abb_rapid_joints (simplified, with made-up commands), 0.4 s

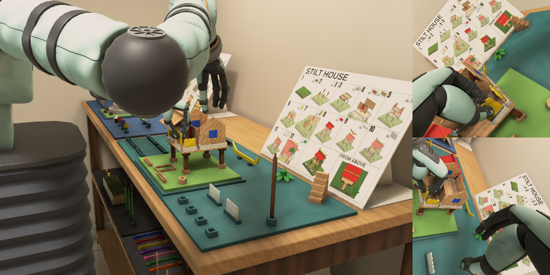R joints 41 70 -30 132 91 -83 51, 410 -192 228, 1 1 -100, 80 60 1, 40, tips 13 13 104, 18 66 105, 3 65 106. L joints 50 20 -63 117 52 -124 118, 399 -28 123, 12 -4 -99, -99 12 -12, 0, tips 13 -34 104, 17 -45 105, 4 -44 105. Torso joints 303. Base. Camera 77 -902 388, 40 87 -28, 91 -41 0
T_ROB_R: MoveAbsJ [41.3,69.6,-29.7,131.5,91.3,-83.0,51.2], v10, fine, tool0;
T_ROB_R: g_MoveTo 40.2;
T_ROB_R: Set_thumb [12.8,12.7,104.3];
T_ROB_R: Set_index [17.8,65.6,105.3];
T_ROB_R: Set_middle [3.3,65.4,105.5];
T_ROB_L: MoveAbsJ [49.9,19.7,-63.0,117.4,51.9,-123.7,117.8], v10, fine, tool0;
T_ROB_L: g_MoveTo 0.0;
T_ROB_L: Set_thumb [12.7,-34.3,103.8];
T_ROB_L: Set_index [17.2,-45.3,105.1];
T_ROB_L: Set_middle [3.6,-44.0,105.4];
Set_torso [303.5];
Set_base [0.0,0.0,0.0];

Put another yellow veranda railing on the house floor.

T_ROB_R: g_MoveTo 40.5;
T_ROB_R: Set_thumb [12.8,12.5,104.3];
T_ROB_R: Set_index [17.8,65.3,105.3];
T_ROB_R: Set_middle [3.4,65.5,105.5];
T_ROB_L: MoveAbsJ [49.6,19.5,-63.6,116.9,50.5,-123.2,118.2], v10, fine, tool0;
T_ROB_L: Set_thumb [12.7,-41.4,101.5];
T_ROB_L: Set_index [17.0,-41.8,103.7];
T_ROB_L: Set_middle [3.9,-41.0,104.0];
Set_base [0.0,0.1,0.0];
